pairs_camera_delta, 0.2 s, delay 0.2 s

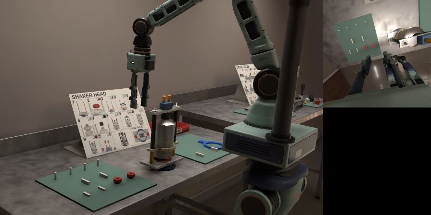R -86 -22 1504, -7 97 22, 63 -13 76, 46. Base. Camera 619, 7 -97 -22

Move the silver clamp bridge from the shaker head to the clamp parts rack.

position x=+51 y=-53 z=+58 rotation rx=+0.0 ry=+0.1 rz=-0.4 grip=+22 | base forward=+0 left=+0 turn_left=+0.0
